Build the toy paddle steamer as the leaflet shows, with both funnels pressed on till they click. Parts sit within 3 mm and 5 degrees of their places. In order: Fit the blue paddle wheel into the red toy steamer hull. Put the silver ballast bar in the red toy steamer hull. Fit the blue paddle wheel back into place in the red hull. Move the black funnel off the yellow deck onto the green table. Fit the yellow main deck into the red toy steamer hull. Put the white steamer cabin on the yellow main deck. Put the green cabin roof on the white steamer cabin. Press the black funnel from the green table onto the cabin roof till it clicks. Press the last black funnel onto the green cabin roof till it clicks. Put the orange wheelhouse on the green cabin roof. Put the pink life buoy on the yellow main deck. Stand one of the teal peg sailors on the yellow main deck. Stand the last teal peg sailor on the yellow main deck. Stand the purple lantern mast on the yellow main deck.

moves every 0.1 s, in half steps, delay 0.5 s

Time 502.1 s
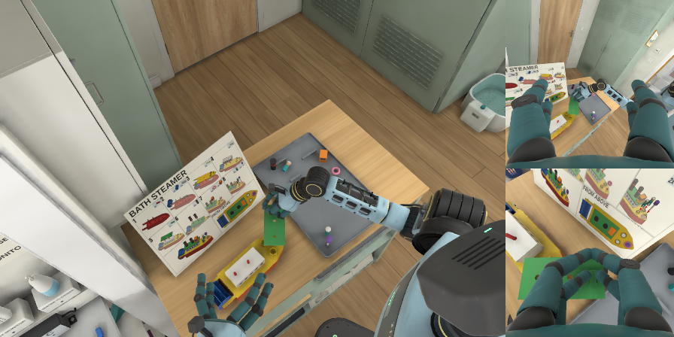C558 R494774381438579505507499600000t519498630i519507631m481516630r481494630e597741349 L477683297520518596592462488112t519566631i519434631m481434631r481566631e492716186

R471484429500548500500
R471488429500546500500e452492431
R474494434500544500500e458492457
R478502441500538500500e465494483
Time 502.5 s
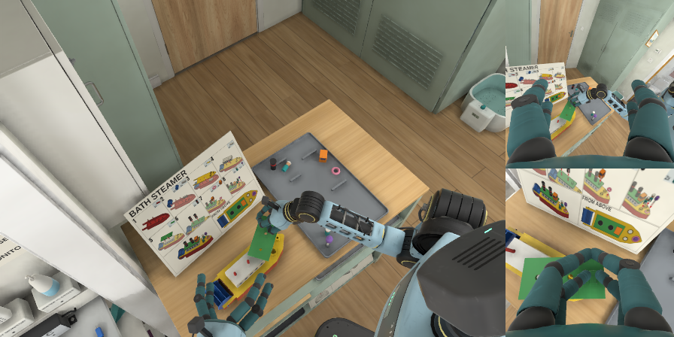C558 R489771369442579522535500594000t519498630i519507631m481516630r481494630e592745335 L477683297520518596592462488112t519566631i519434631m481434631r481566631e492716186

R484510456500530500500e473498501
R488518467501522502500e481498504
R494520481500514500500
R497516490
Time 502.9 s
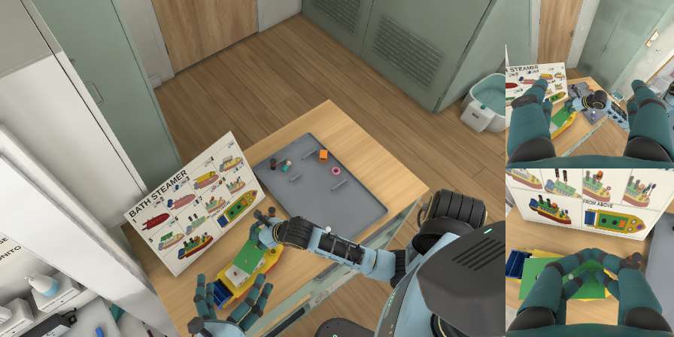C558 R484769358450579536559500581000t519498630i519507631m481516630r481494630e584745320 L477683297520518596592462488112t519566631i519434631m481434631r481566631e492716186

R501508497
hold
hold
hold
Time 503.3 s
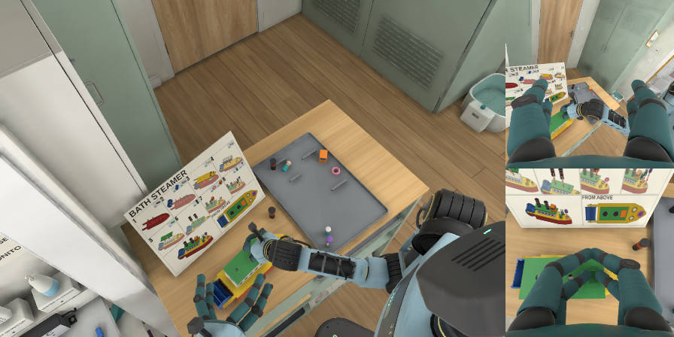C558 R481771350457578545572499569000t519498630i519507631m481516630r481494630e579744318 L476683297520518596592462488112t519566631i519434631m481434631r481566631e492716186

hold
hold
R504500502
hold
hold
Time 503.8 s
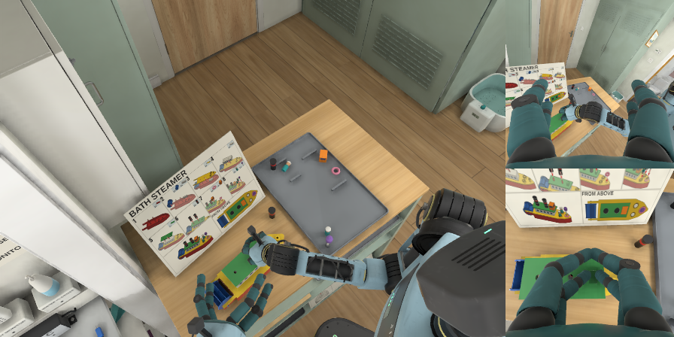C558 R481772350459579546574499568000t519498630i519507631m481516630r481494630e579744318 L477683297520518596592462488112t519566631i519434631m481434631r481566631e492716186

hold
R504500502
R502504503499502503500
R502508503498502505500
R501510502498502505500
R501512502498502504500
R501512502
R501512502
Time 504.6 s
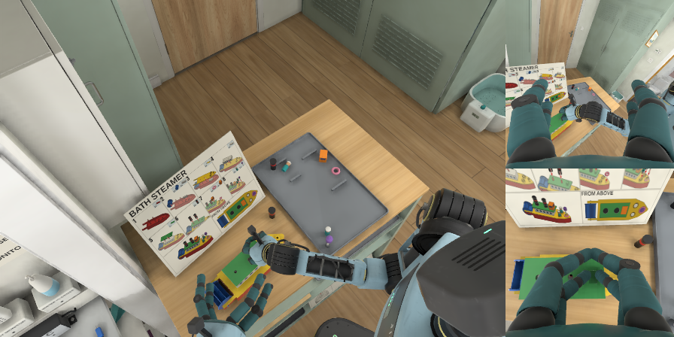C558 R481773350458579546574500568000t519498630i519507631m481516630r481494630e579744318 L477683297520518596592462488112t519566631i519434631m481434631r481566631e492716186

R503512501
R503512501
R503514501
R503514501
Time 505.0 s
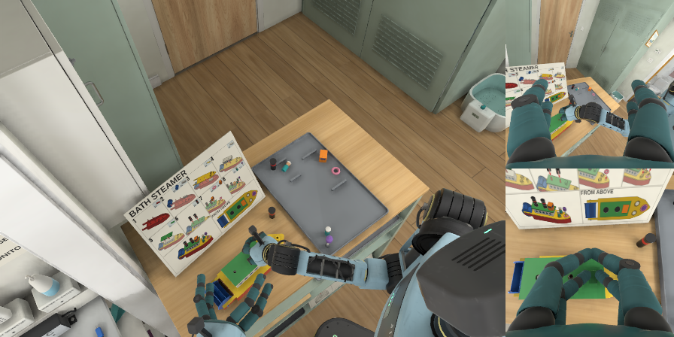C558 R481775350457578545574502567000t519498630i519507631m481516630r481494630e580744318 L477683297520518596592462488112t519566631i519434631m481434631r481566631e492716186

R503514501
R503512501
R503512501
R503512501
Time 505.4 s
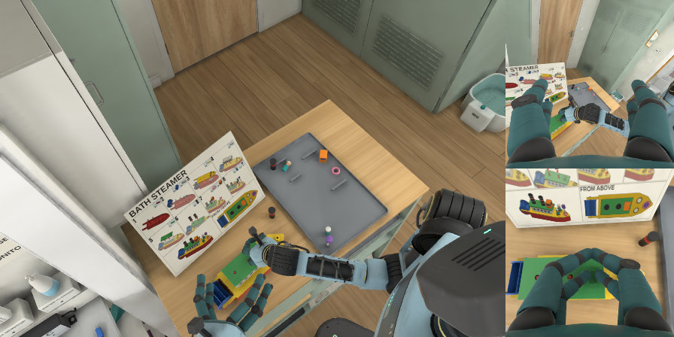C558 R480777350457578545575502567000t519498630i519507631m481516630r481494630e580744318 L476683297520518596592462488112t519566631i519434631m481434631r481566631e492716186

R503514501
R503514501
R503500501
hold
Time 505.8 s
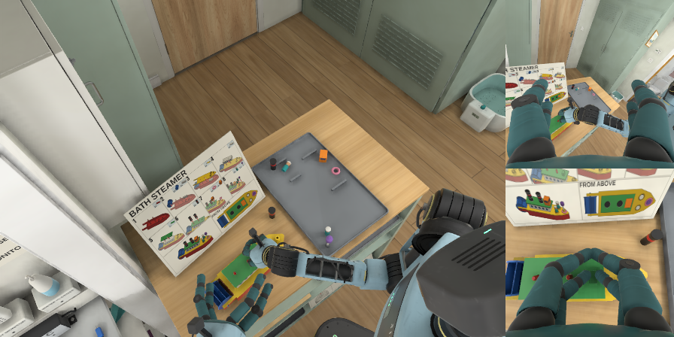C558 R480779350457578545575502567000t519498630i519507631m481516630r481494630e580744318 L477683297520518596592462488112t519566631i519434631m481434631r481566631e492716186

hold
hold
hold
hold
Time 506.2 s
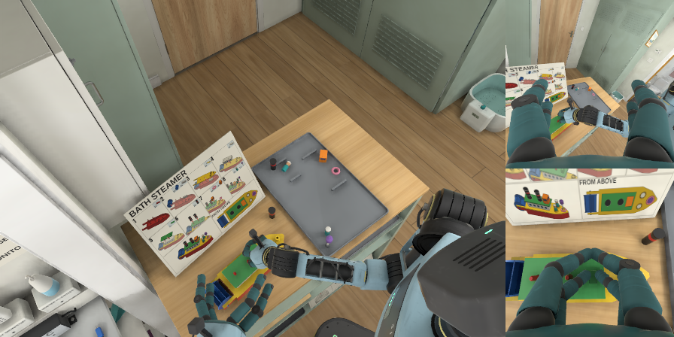C558 R480781350457578546574502567000t519498630i519507631m481515630r481494630e580744318 L477683297520518596592462488112t519566631i519434631m481434631r481566631e492716186

hold
R503500501t500523484i500465472m500464477r500533474
Rt500506495i500483489m500479491r500515491
Rt500489501i500505499m500498500r500494500
Rt500485501i500511500m500503501r500488501
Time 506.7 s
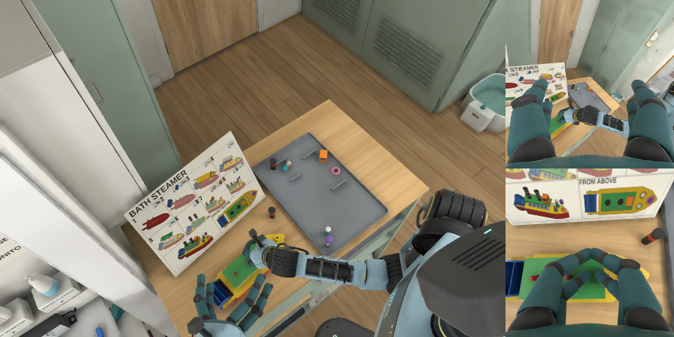C558 R480780350457578545574502567000t519498630i519507631m481515630r481494630e580744318 L477683297520518596592462488112t519566631i519434631m481434631r481566631e492716186

R503500501r500487501
Rt500493501i500508502m500503501
Ri500504501m500503501r500497500
hold
R503490501m500503501r500500501
R504474502
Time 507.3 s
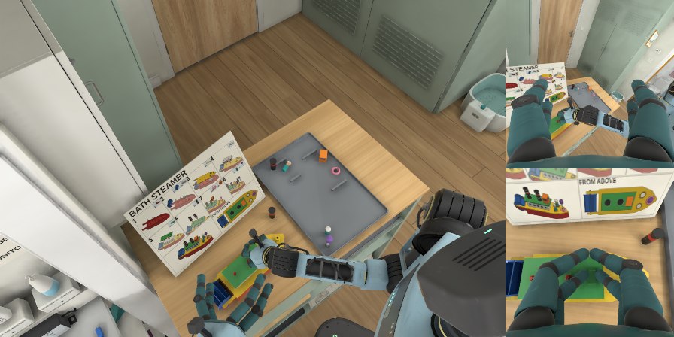C558 R480780350457578545574502567005t519489630i519510629m481516630r481489630e580744318 L477683297520518596592462488112t519566631i519434631m481434631r481566631e492716186

R510460522502494503500m500501501
R519456549505486504500m500499500
R531470583506478506500
R541488610508470507500e560508581
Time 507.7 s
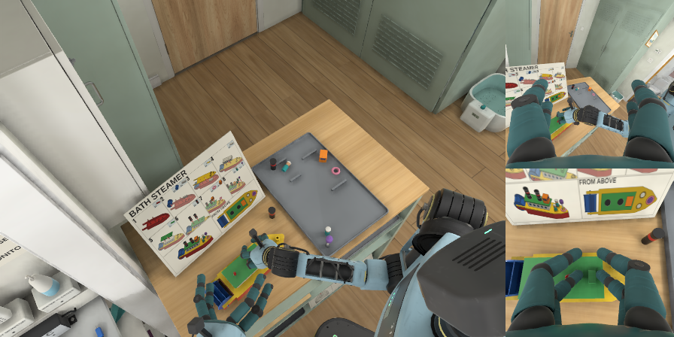C558 R480780350457578545574502567020t519482631i519518631m481517631r481482630e580744318 L477683297520518596592462488112t519566631i519434631m481434631r481566631e492716186

R546504626509466508500e574502598
R547514632510464510500e580492609
R544520622509466511500e574482603
R540520608508470509500e565476594
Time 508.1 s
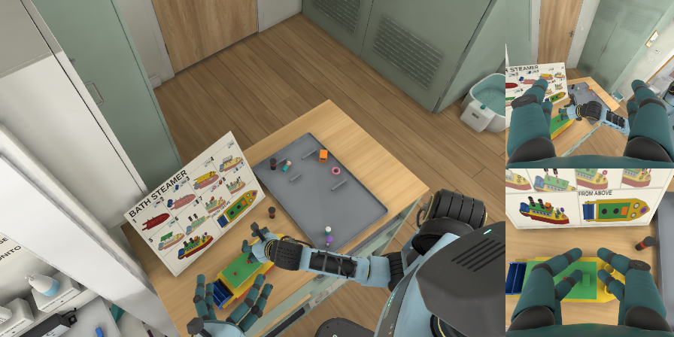C558 R482775355454577544571502570020t519482631i519518631m481519631r481481631e582744319 L476683297520518596592462488112t519566631i519434631m481434631r481566631e492716186

R533522587507476508500e550474575
R526520566504482507500e535476558
R517520543503488505500e522484538
R510514522e512492521
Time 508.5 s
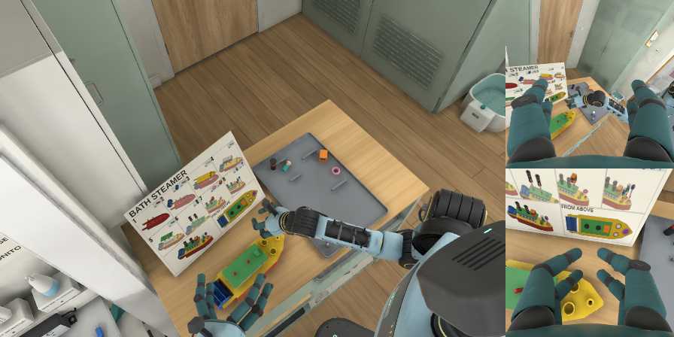C558 R489775375443573538556501583020t519482631i519518631m481518631r481482631e593745334 L477683297520518596592462488112t519566631i519434631m481434631r481566631e492716186

R505508509
hold
hold
hold
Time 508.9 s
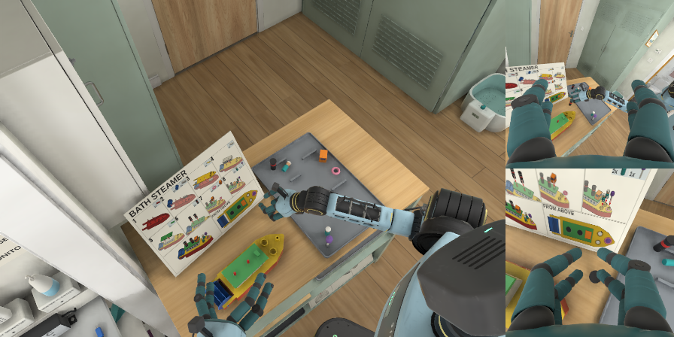C558 R493779389435569532544501590020t519482631i519518631m481518631r481482631e602741348 L477683297520518596592462488112t519566631i519434631m481434631r481566631e492716186

hold
hold
hold
R501498497
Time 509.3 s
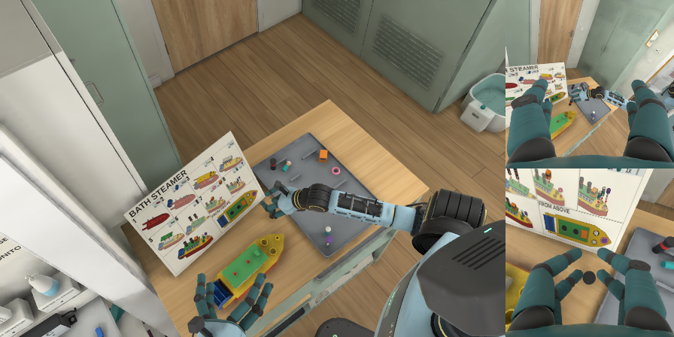C558 R494781391433568531542501591020t519482631i519518631m481518631r481482631e604740350 L477683297520518596592462488112t519566631i519434631m481434631r481566631e492716186

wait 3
R502508499t500494500i500506500m500506500r500494500
R502516496
R502528495t500495500
R502538495
R501544497
R502544499i500501500
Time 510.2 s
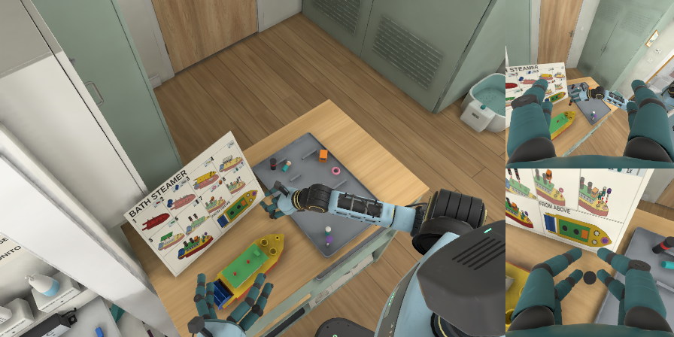C558 R494781391433568531543501591020t519482631i519518631m481519631r481481631e603740350 L477683297520518596592462488112t519566631i519434631m481434631r481566631e492716186

R502540499
R503532498
R503522498
R502514499
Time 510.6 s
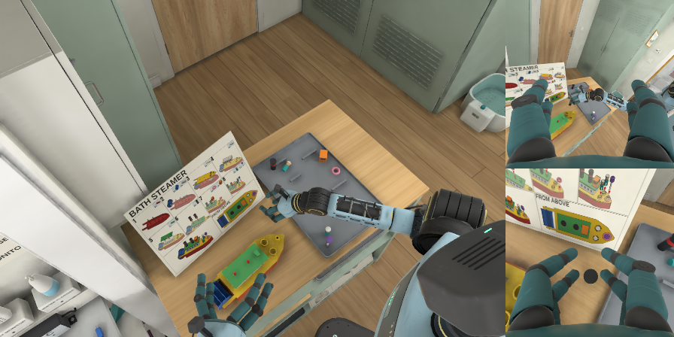C558 R494786390433568531543501591032t519476631i519524631m481524631r481476632e603741349 L477683297520518596592462488112t519566631i519434631m481434631r481566631e492716186

hold
hold
hold
hold
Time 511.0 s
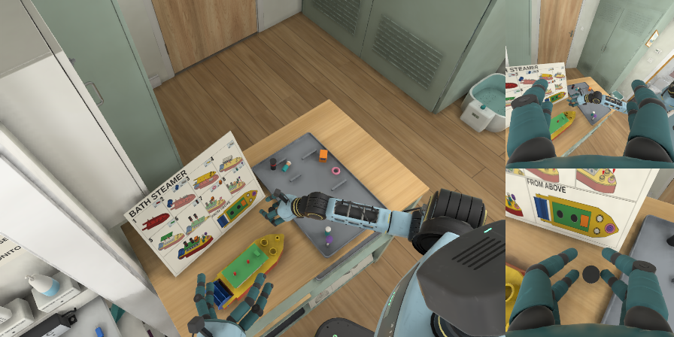C558 R494792390433568531542501591033t519476631i519524631m481524631r481476632e602741347 L477683297520518596592462488112t519566631i519434631m481434631r481566631e492716186

Rt500505500i500495500m500494500r500506500
hold
Rt500505500i500495500m500494500r500506500
Rt500505500i500495500m500494500r500506500
Rt500505500i500495500m500494500r500506500
Rt500505500i500495500m500499500r500501500
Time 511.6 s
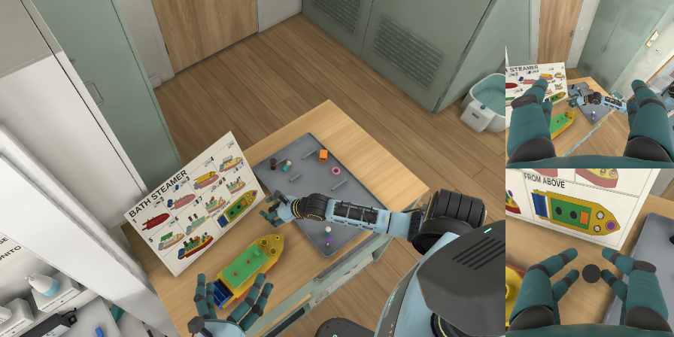C558 R494794390433568531542501591033t519476631i519525631m481524631r481476632e601742347 L477683297520518596592462488112t519566631i519434631m481434631r481566631e492716186

Rt500505500i500495500r500501499
Rt500505500i500495500
Rt500505500i500495500m500499499
Rt500505500i500495500
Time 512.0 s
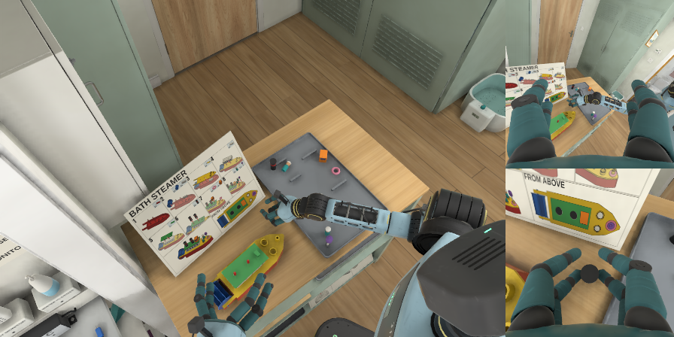C558 R494794390433568531543501591021t519482631i519519631m481518631r481482632e601742347 L477683297520518596592462488112t519566631i519434631m481434631r481566631e492716186

Rt500506500i500495500
Ri500495500
Rt500501499i500499499m500497499r500503499
Rt500508496i500488494m500485495r500515495
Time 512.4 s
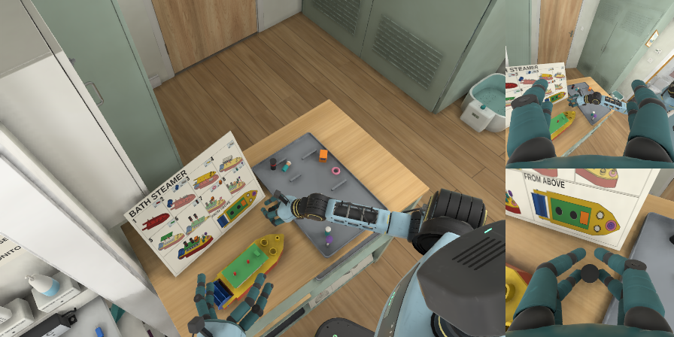C558 R494794390433568531543501591009t519488631i519513631m481518632r481482632e601742347 L477683297520518596592462488112t519566631i519434631m481434631r481566631e492716186

Rt500518489i500473483m500470485r500530485
Rt500527481i500462469m500458471r500542471
Rt500527479i500460465m500456467r500544467
Rt500526480r500543467
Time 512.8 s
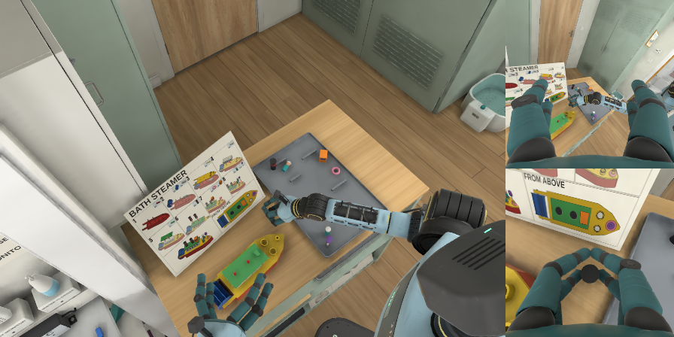C558 R494794390433568531543501591000t519495631i519507631m481517631r481483631e601742347 L477683297520518596592462488112t519566631i519434631m481434631r481566631e492716186

Rt500526481
hold
R503498501
R503486501
R502470496
R495452482500498500500
R487438464500494500500e505496504
R475432440500488500500
R469430421500484500500
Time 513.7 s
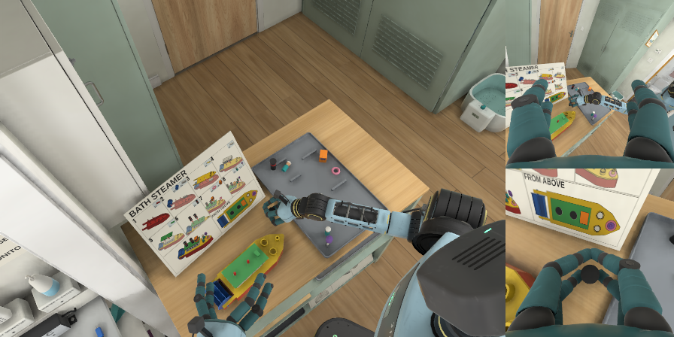C558 R494794390433568531543501591000t519497629i519506630m481516631r481485631e601742347 L477683297520518596592462488112t519566631i519434631m481434631r481566631e492716186

R464434408500482500500
R461438403500482500500
R458444397500482500500
R458448397501480502500e466510485
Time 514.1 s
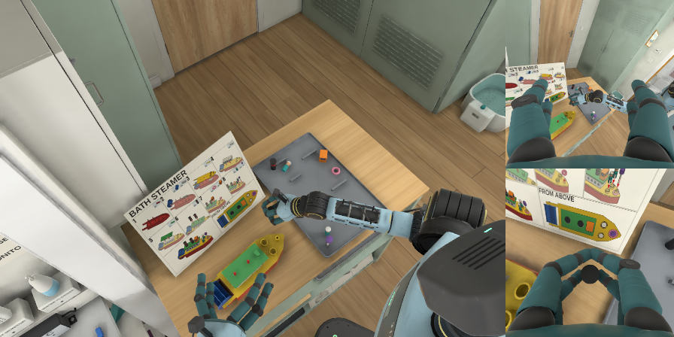C558 R493786387433568530541500591000t519497629i519506630m481516631r481485631e602741347 L477683297520518596592462488112t519566631i519434631m481434631r481566631e492716186

R457450396499480503500e463508487
R458456397498480501500
R462466404498482501500
R468478415500482500500
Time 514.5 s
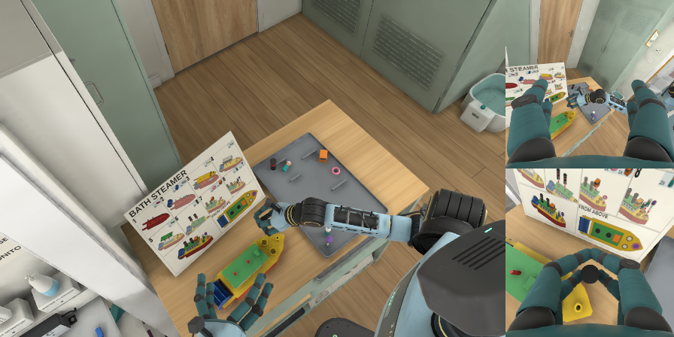C558 R486775372431568523532500595000t519497629i519506630m481516631r481485631e600742345 L477683297520518596592462488112t519566631i519434631m481434631r481566631e492716186

R474496434500486500500
R482510453500490500500
R491514473
R498512488
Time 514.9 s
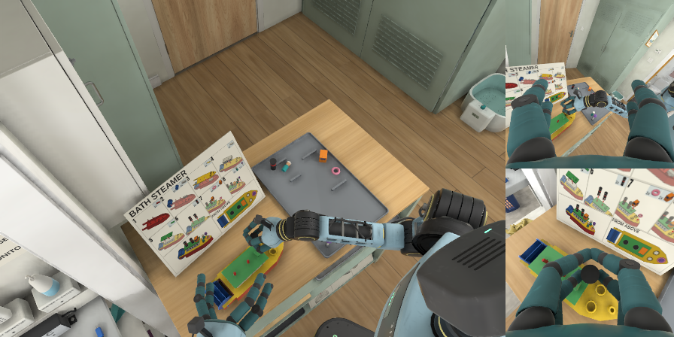C558 R479767354428568515521500598000t519497629i519506630m481516631r481485631e594744342 L477683297520518596592462488112t519566631i519434631m481434631r481566631e492716186

hold
hold
hold
hold
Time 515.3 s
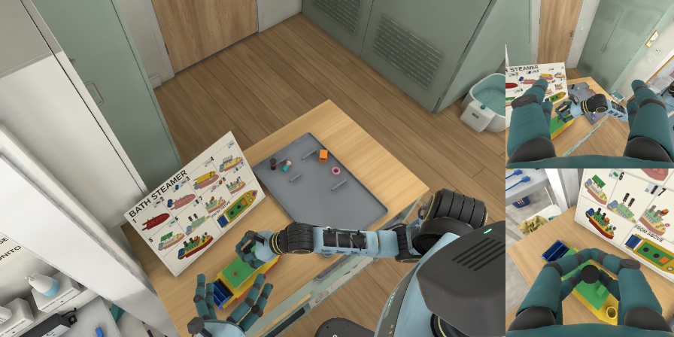C558 R474767343428568510514500599000t519497629i519506630m481516631r481485631e589744339 L477683297520518596592462488112t519566631i519434631m481434631r481566631e492716186

hold
R503500501
R503504501
R504508502
R504512502
R504512502
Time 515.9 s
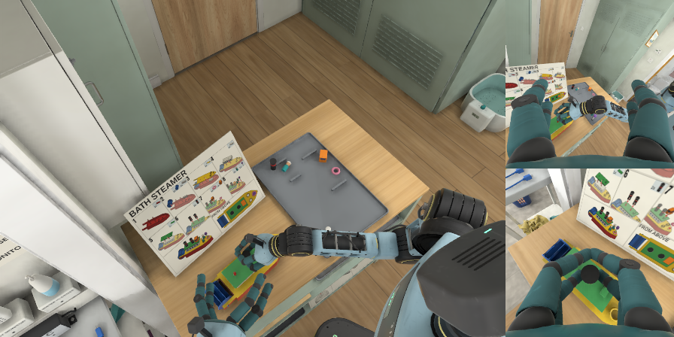C558 R474768342427568510513500599000t519497629i519506630m481516631r481485631e589745338 L477683297520518596592462488112t519566631i519434631m481434631r481566631e492716186

R503512501
R503512501
R502514499
R502514499
R503514501
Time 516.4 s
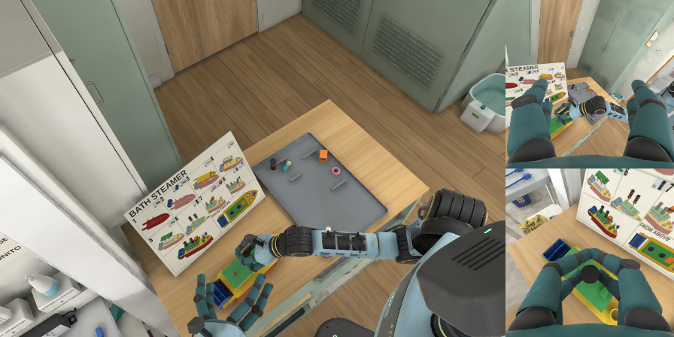C558 R474769342427568510513500599000t519497629i519506630m481516631r481485631e590745338 L477683297520518596592462488112t519566631i519434631m481434631r481566631e492716186

R503512501
R503512501
R503514501
R503512501
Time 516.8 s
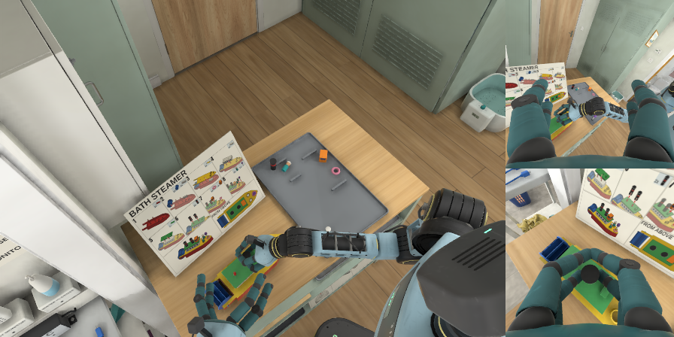C558 R474771342427568510513500599000t519497629i519506630m481516631r481485631e590745337 L477683297520518596592462488112t519566631i519434631m481434631r481566631e492716186

R503510501
R501510502
hold
hold
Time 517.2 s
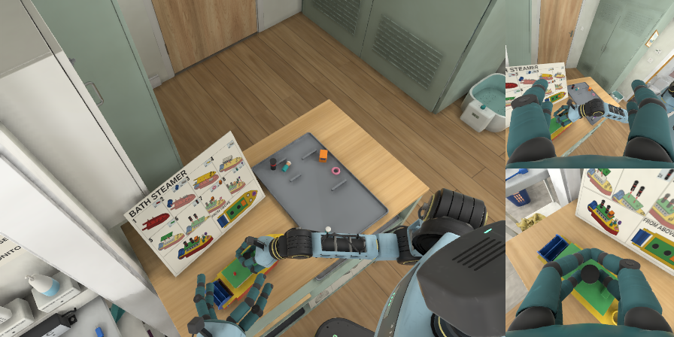C558 R474774342427568510513500599000t519497629i519506630m481516631r481485631e590745337 L477683297520518596592462488112t519566631i519434631m481434631r481566631e492716186

R501500502
hold
hold
hold
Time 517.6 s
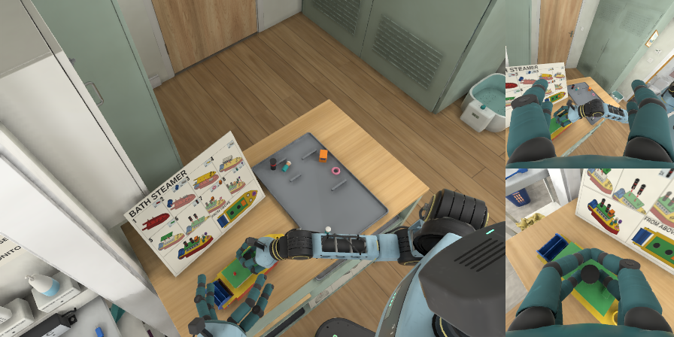C558 R474775342427568510513500599000t519497629i519506630m481516631r481485631e590745337 L477683297520518596592462488112t519566631i519434631m481434631r481566631e492716186

hold
hold
R503494501
R503488501
hold
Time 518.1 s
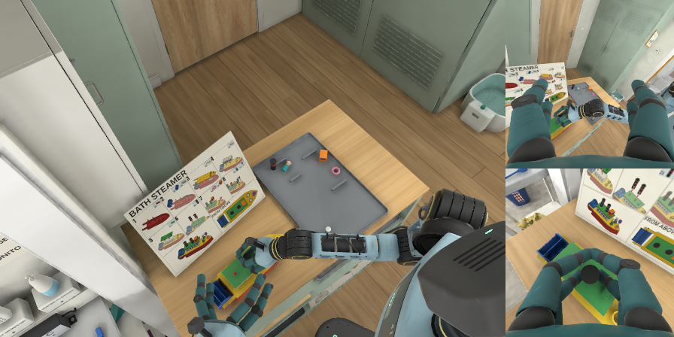C558 R474774342427568510513500599000t519497629i519506630m481516631r481485631e590745337 L477683297520518596592462488112t519566631i519434631m481434631r481566631e492716186

hold
hold
hold
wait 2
R503502501
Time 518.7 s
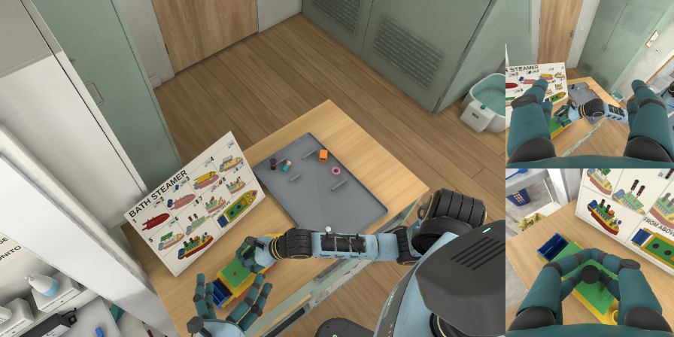C558 R474774342427568510513500599000t519497629i519506630m481516631r481485631e590745337 L476683297520518596592462488112t519566631i519434631m481434631r481566631e492716186

R503508501
hold
hold
R503502498
hold
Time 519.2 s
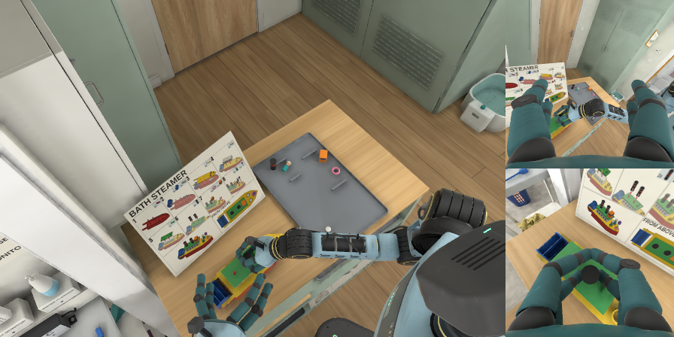C558 R474773342427568510513500599000t519497629i519506630m481516631r481485631e590745337 L476683297520518596592462488112t519566631i519434631m481434631r481566631e492716186

hold
Rt500525482i500461466m500457468r500542468
Rt500515489i500471478m500466479r500533479
Rt500495499i500496495m500488495r500511495
